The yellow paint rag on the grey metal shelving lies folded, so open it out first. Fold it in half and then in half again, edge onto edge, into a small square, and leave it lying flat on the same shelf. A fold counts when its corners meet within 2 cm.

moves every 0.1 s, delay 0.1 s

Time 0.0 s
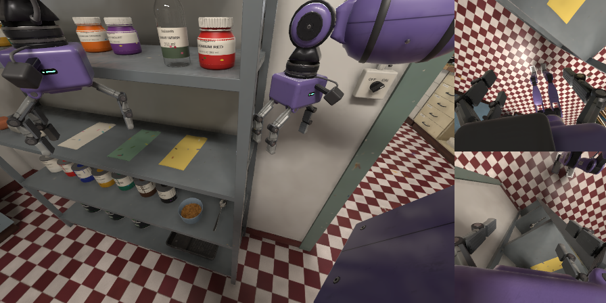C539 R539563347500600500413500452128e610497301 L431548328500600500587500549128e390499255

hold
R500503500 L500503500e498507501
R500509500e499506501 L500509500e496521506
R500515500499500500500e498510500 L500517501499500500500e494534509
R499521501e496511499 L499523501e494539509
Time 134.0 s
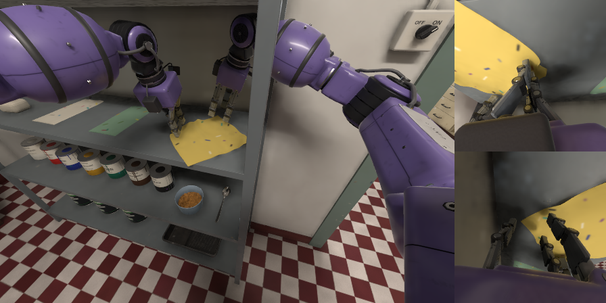C539 R497563396472593523477517404060e578534335 L462567372513595530402508518000e413515280

L499490496507501497522
L500490491506505499500
L502494489505509501530
L504497488504512503500
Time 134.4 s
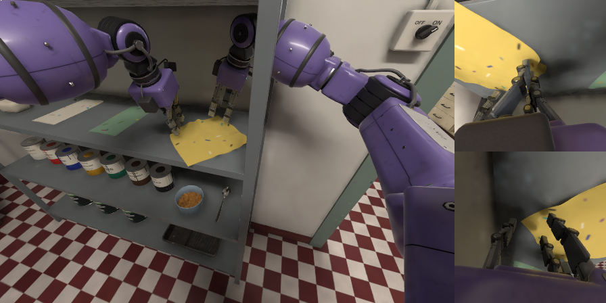C539 R497563396472593523477517404060e578534335 L462564369517592537403508524003e407515275

L504499487504514505527
L505499486504514505500e492496492
L504498485503514505508e492496492
L505498485503515505500e493497493
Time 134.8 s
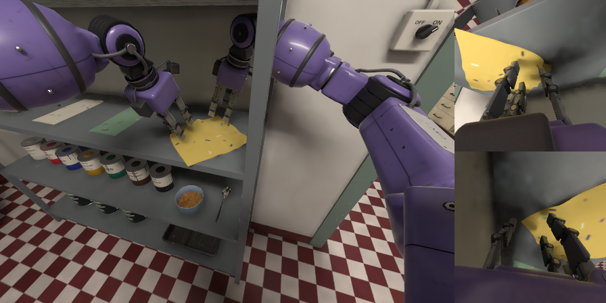C539 R497563396472593523477517404060e578534335 L464563363518590539410499544040e402513271

L504499486503515505507
L504500488502513504500
L503499491502510503500
L502500494501506502500
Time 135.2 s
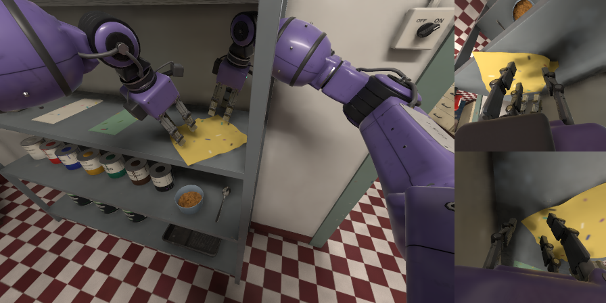C539 R497562395472593523477517404060e578534335 L466561357520590539421491561052e400512268

hold
hold
hold
L502503502496503503500
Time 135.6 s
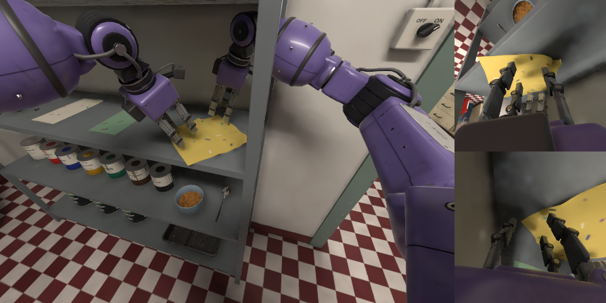C539 R497563395472593523477517404060e578534335 L466561356520590539424489564052e399512268

L503505503492506506500
L504506505490507507500
L503507505489507507503
L503507505489508508500
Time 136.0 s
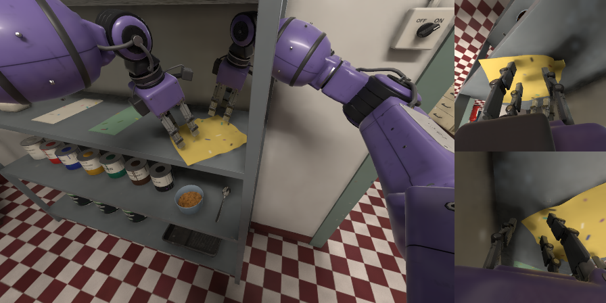C539 R497563395472593523477517404060e578534335 L468564358514596524432492572052e409511276

L503507505490508508500
L504507505490508508500
L504507505490508508504
L503505504491507507500
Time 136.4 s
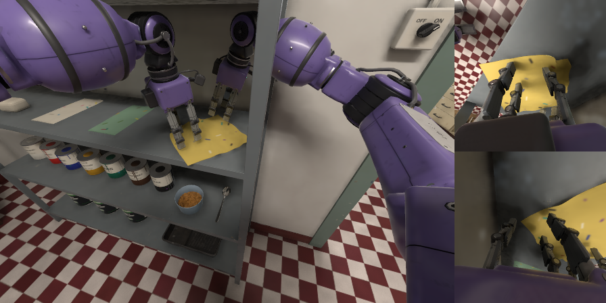C539 R497563395472593523477517404060e578534335 L469567360505600507442497582056e422512284

L502504503493505505500
L501502501497502503500
hold
hold
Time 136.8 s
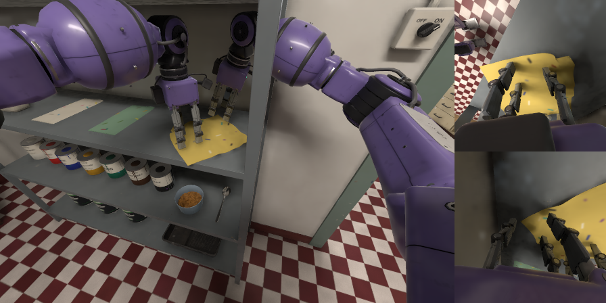C539 R497563395472593523477517404060e578534335 L470568361500600500446500584056e429512287

L500502500500500500500
L500505501
L500506501
L500504500
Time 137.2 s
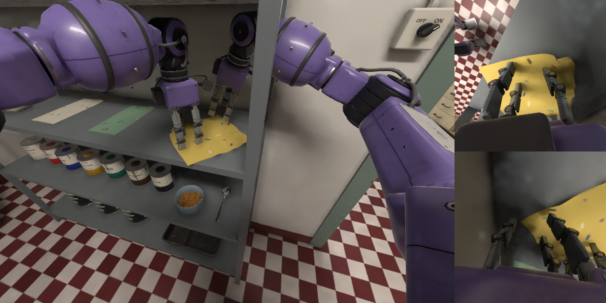C539 R497563395472593523477517404060e578534335 L470570361500600500446500584056e429513287

L500503500500500500490
L500503500500500500490
L500503500500500500490
hold
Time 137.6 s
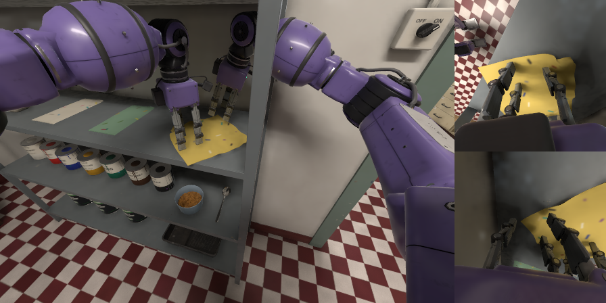C539 R497563395472593523477517404060e578534335 L470570361500600500446500584054e429513287

L499503500
hold
L499503500501500500496
L500503501
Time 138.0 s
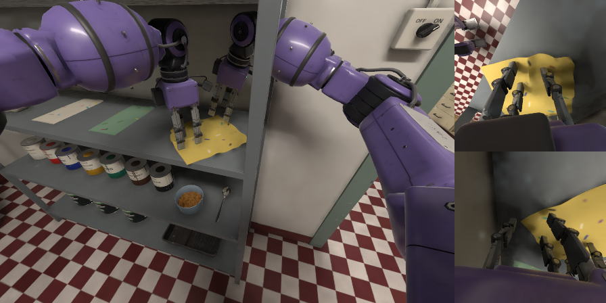C539 R497563395472593523477517404060e578534335 L470569361500600500446500584046e428513287

L501503501500500500490
L500503501
L499503500501500500492
L499503500
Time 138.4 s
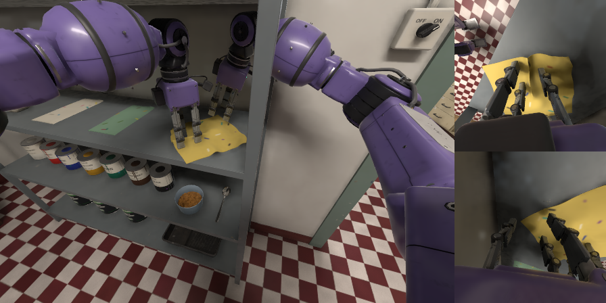C539 R497563395472593523477517404060e578534335 L470569361500600500446500584030e429513287

L500503501500500500493
L500503501
L499503500500500500493
L500503500
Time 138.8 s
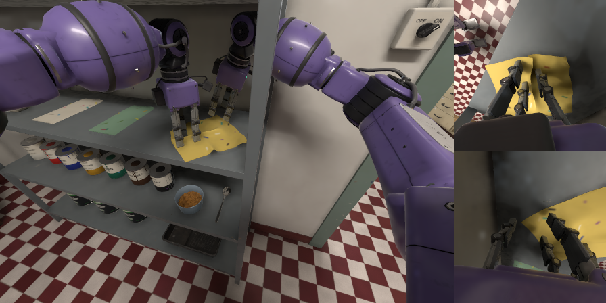C539 R497563395472593523477517404060e578534335 L470570361500600500446500584017e429513287

L500502501501500500494
hold
L499502500500500500496
L500503500
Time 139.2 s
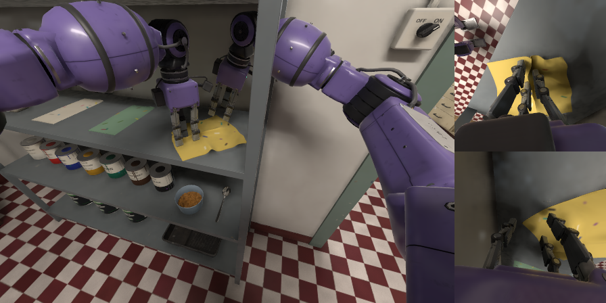C539 R497562395472593523477517404060e578534335 L470570361500600500446500584005e429513287

L501502501500500500495
L500502500
L499502500
hold
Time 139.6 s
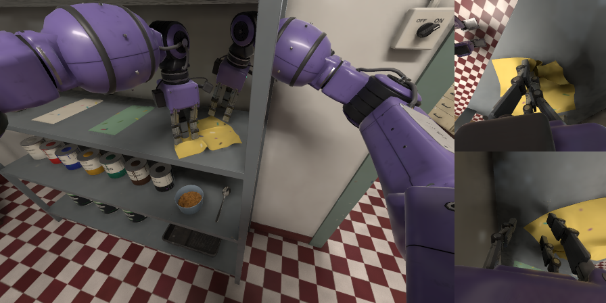C539 R497563395472593523477517404060e578534335 L470571361500600500446500584000e429513287

L500500500501500500500
L500495500507501497500
L499490499513502494500
L497490498515503492500
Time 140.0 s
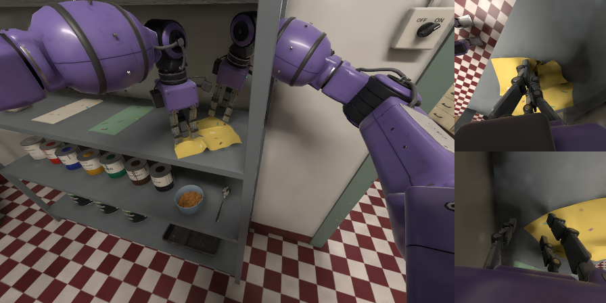C539 R497563395472593523477517404060e578534334 L470568361504599510447493585000e421512284

L499493498515503492500
L500495499515504493500
L499495499514504493500
L499497499508502495500
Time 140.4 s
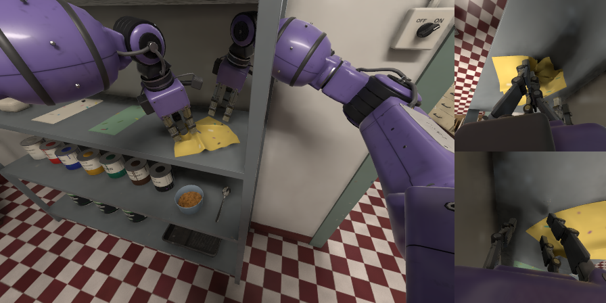C539 R497563395472593523477517404060e578534335 L469566360516594532450480584000e407514275

hold
hold
hold
hold
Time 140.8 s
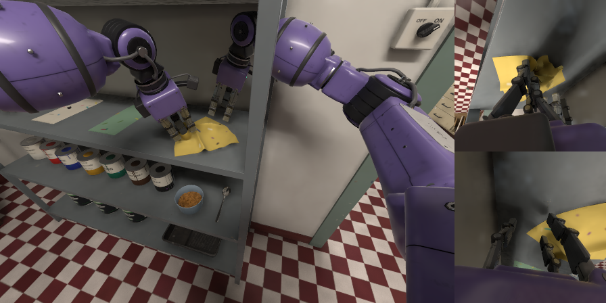C539 R497563395472593523477517404060e578534335 L469566360517593533450479584000e405514274

hold
hold
L500500500
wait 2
R500500495501494499500 L500500500504501501500
R500500490502487498497 L500500499508501501500e491497492
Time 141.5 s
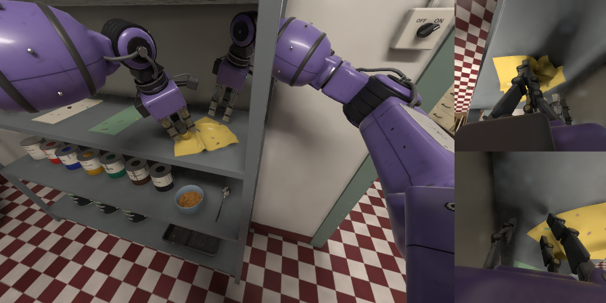C539 R497563395472593523478517404060e579534334 L469565360517592534450478584000e405514273

R499500487503484498500 L500500498509501501500
R499499487504483498500 L500499498508501500500
R499500486503482498500 L500500499505501500500
R499500486503482498500
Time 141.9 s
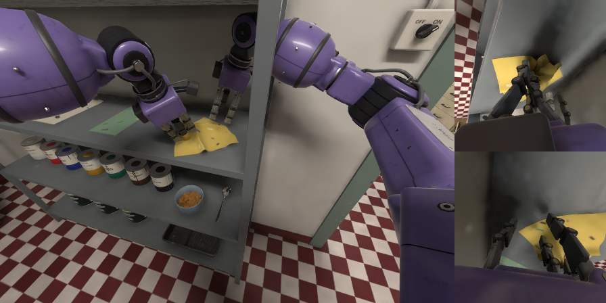C539 R496563390470593521503522403057e582534333 L469566359517588545452468581000e401514270

R499500487503482497500
R499500487502483497500
R497501487501483496500e498497501
R496502487500483494500e493497503
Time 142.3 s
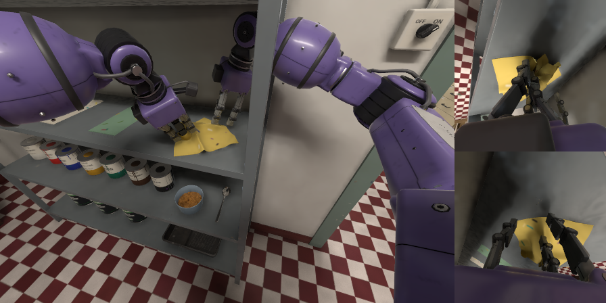C539 R496563384469594516529526408057e583533333 L469566359517588545452467581000e401514270

R495502487499484493500
R495503488498485492500
R495505492496490489500
R495506496495496486500
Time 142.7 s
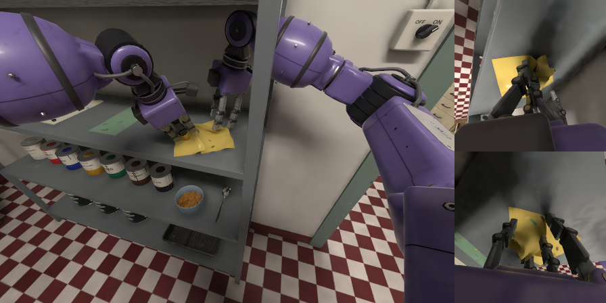C539 R494564378477597508553519417057e575533336 L469566360517588545452467581000e401514270

R495506499495499485500e467495510
R495506499496500485500e469489508
R497504499497500490500e481490504
hold
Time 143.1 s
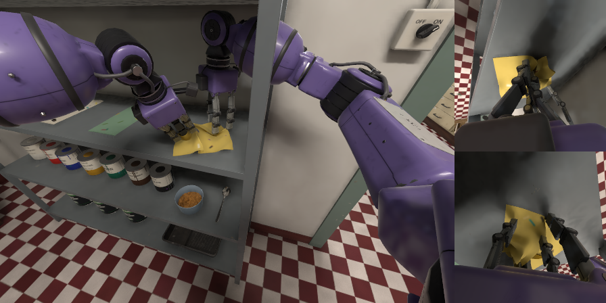C539 R492567377499600500557501418057e563530339 L469566359517588545452467581000e401514270

hold
R501500500
hold
R500499501501500501500
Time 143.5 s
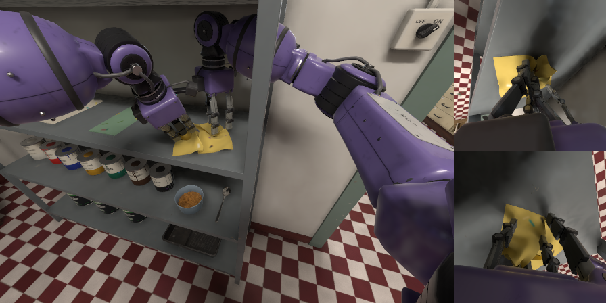C539 R492567377500600500557500418057e563529339 L469566359517588545452467581000e401514270

R500497502503501506500
R500495503504502512500
R501493503505502515500
R501492503506502515500
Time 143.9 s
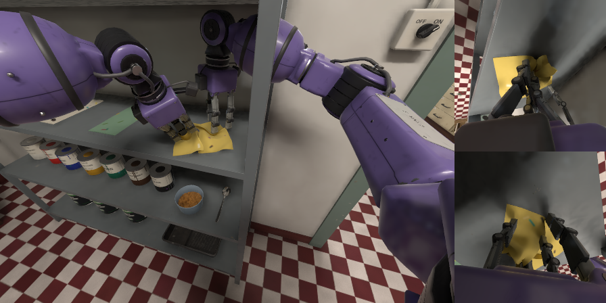C539 R492565378488599504555510417057e572530337 L469566359517588545452467581000e401514270

R502492503505503515500
R504492502504503516500
R506492501504502516500
R506493499504502515500
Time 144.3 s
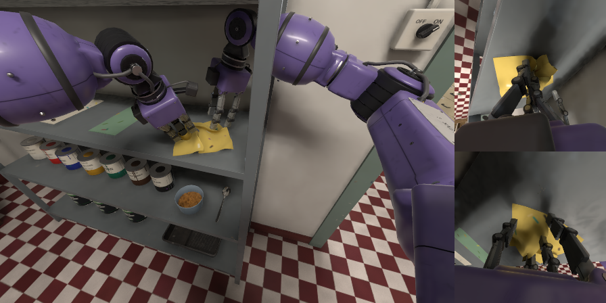C539 R493562379466593513547529416057e586530331 L469566359517588545452467581000e401514270

R505494491501503511500
R505496483498504507500
R504498480496504504500
R503499481496503503500
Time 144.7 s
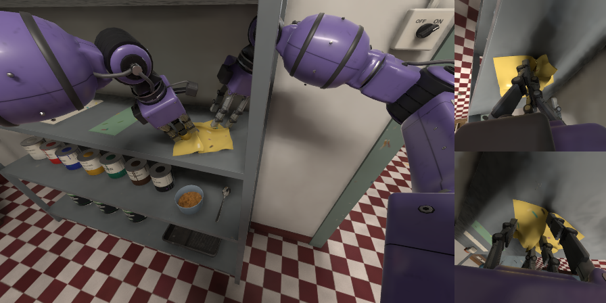C539 R495559374453587516537536414057e596527325 L469566359517588545452467581000e401514270

R502500488497501502500
hold
hold
hold
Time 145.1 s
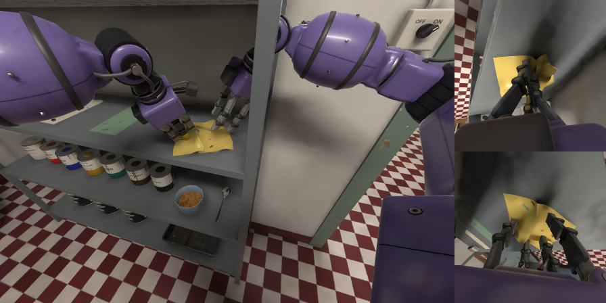C539 R496559370451586514535534413057e598526323 L469566359517588545452467581000e401514270

hold
R498503500498505495496 L500500499504500498500
R497506500497511490493 L500499499508500496500
R496506501497514488500 L497500499508500495500
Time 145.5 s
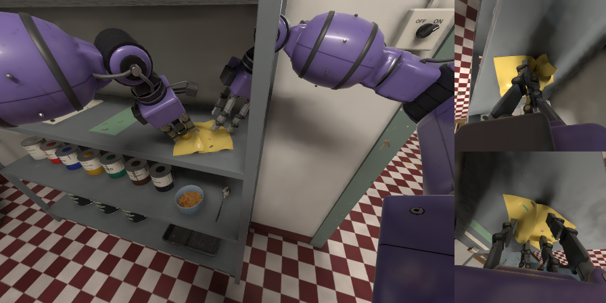C539 R495560370456589514532530410057e594527326 L469566359518585549452465580000e398515268

R496506501497513488500 L498500499507501496500
R497508501497511486500 L500499500505501498500
R497510502497509484500
R496509502497507484500
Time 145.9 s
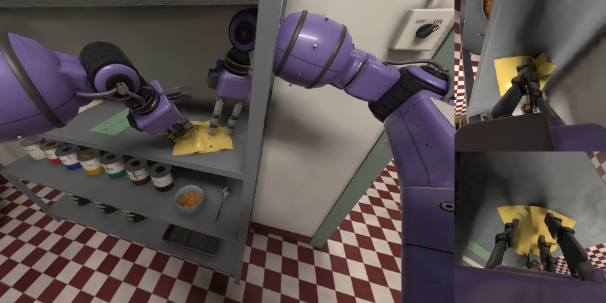C539 R494563371478596516520521404050e581529333 L469565359523580556451460577000e395517265

R496509502497506485500
R498509501498504490500
R499509500500502495500
R500507500
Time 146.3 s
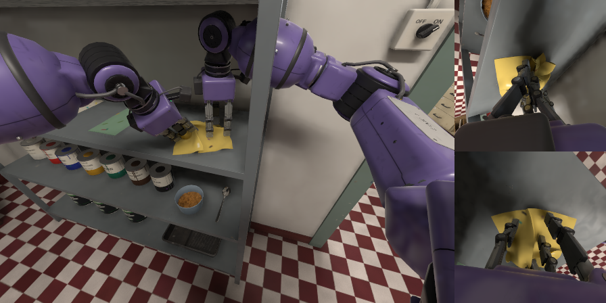C539 R493567371497599513515514402050e571531337 L469565359523580556451460577000e395517265

R500505500
R499502500500498500500 L498500498
R498501500500496500500 L496500496500501500500
R498501500500494500500e500498500 L494500495500502500500
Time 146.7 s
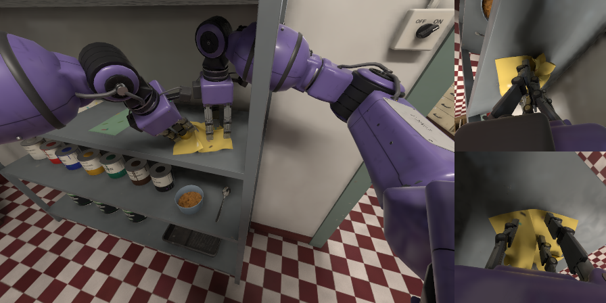C539 R493569371498599514517514403050e571531337 L468565358523580556451460577000e394517264

R497501499500492500500 L493500494500503500500
R497501499500490500500 L492500492500503500500
R497501499500489500500 L492500491500503499500
R497501499500490500500 L492500492500503499500
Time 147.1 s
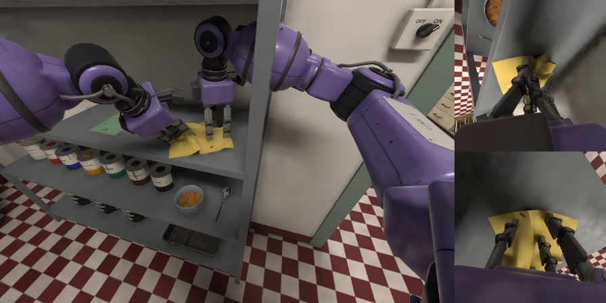C539 R491569371496599513530514406050e571531337 L465565355525580555454460579000e391518260

R497501499500491500500 L492500493500503500500
R498501499500492501500 L493500494
R498501499500494501500 L495500495499501500500
hold
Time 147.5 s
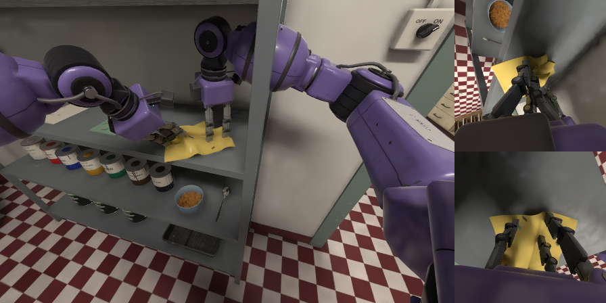C539 R490569370494599512542514410050e571531337 L462565352527580554457460581000e388519257

hold
L499500500
hold
hold
R501499501499500499500
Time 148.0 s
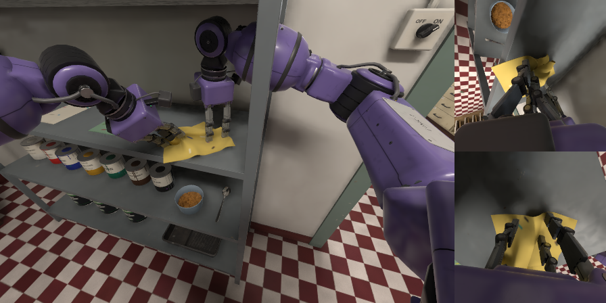C539 R490569370493599512543514411050e571531337 L462565352527580553457461581000e388519257

R500496500497499498500
R495495497494494496500
R491496493491489495500e479492505
R489498492491487495500e480486504
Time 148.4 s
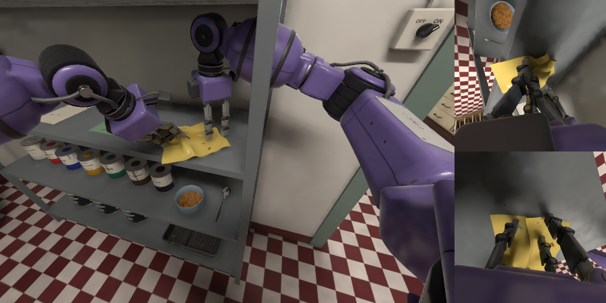C539 R488567369498600503551503414050e565530339 L462565352527580553457461581000e388518256

R491500495493487495500e482488503
R495503498493492494500e481490503 Le501497499
R497505500493497494500e482489502
R499504501495500496500e489492501
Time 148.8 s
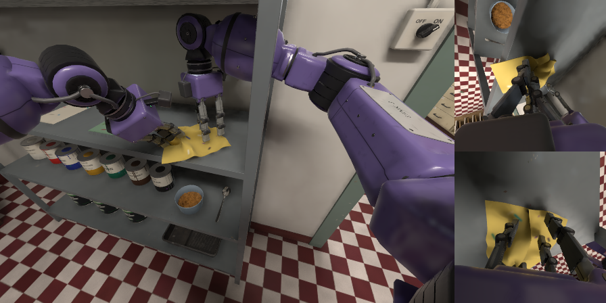C539 R485568368507599491561489422050e557525340 L462565352527580553457461581000e388518256

R500504501e497497500
R501502501500502500500e500497500 L500500501
R503501502500504500500 L500499502
R505502503501506501500 L500501502
